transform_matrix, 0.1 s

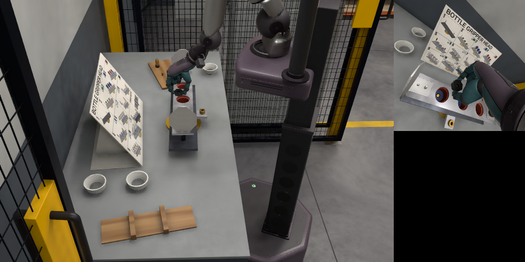R 346 178 233, 0 0 -100, 96 29 0, 16, tips 15 24 124, 15 67 125, 6 45 63, -10 43 56, -22 42 51. Base. Camera -146 1282 1033, 27 -72 -63, -93 -36 0
matrix: -0.292 0.956 -0.002 0.346 0.956 0.292 0.000 0.178 0.000 -0.002 -1.000 0.233; gripper: 0.016; thumb: 0.015 0.024 0.124; index: 0.015 0.067 0.125; middle: 0.006 0.045 0.063; ring: -0.010 0.043 0.056; little: -0.022 0.042 0.051
base: 0.000 0.000 0.000

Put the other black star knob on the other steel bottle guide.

matrix: -0.334 0.943 -0.002 0.316 0.943 0.334 -0.002 0.218 -0.001 -0.003 -1.000 0.213; gripper: 0.001; thumb: 0.015 0.036 0.121; index: 0.017 0.055 0.122; ring: -0.011 0.043 0.056
